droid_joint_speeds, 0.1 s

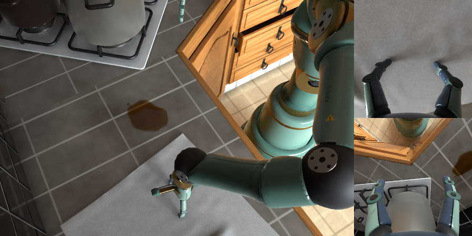R joints 75 15 -63 102 77 -114 -10, 357 8 185, 0 0 -100, 0 100 0, 83, tips 0 -50 96, 0 49 97. L joints 22 96 -58 108 -110 45 -33, 270 430 10, 18 11 -98, 53 -85 0, 63, tips 0 37 97, 0 -37 96. Torso joints 480. Camera 193 649 757, 15 -49 -86, -96 -27 -2

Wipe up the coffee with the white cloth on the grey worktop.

[0.00, 0.00, 0.00, 0.00, 0.00, 0.00, 0.00, 0.00, 0.000, 0.000, 0.000, 0.000, 0.000, 0.000, 0.00, 0.00, 0.00, 0.00, 0.00, 0.00, 0.00, 0.33, 0.000, -0.051, -0.001, 0.000, 0.054, 0.001, 0.000]
